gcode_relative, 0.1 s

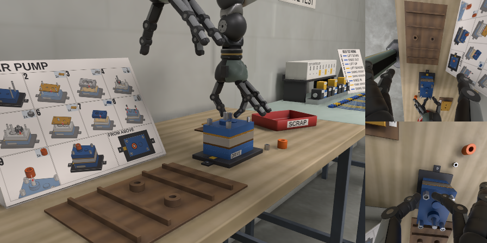R 476 -43 114, 0 1 -100, -98 -22 0, 21, tips 0 -20 145, 23 102 129, 0 19 146, -23 100 131. L 426 254 292, 0 0 -100, 100 0 0, 126, tips 0 76 145, 23 -103 129, 0 -74 147, -23 -103 129. Base. Camera -32 737 287, 65 -73 -21, -75 -66 -1

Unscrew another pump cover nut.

T1 G91 G1 X-0.6 Y-0.2 Z-0.1 A0.0 B0.0 C-12.0 S21.4
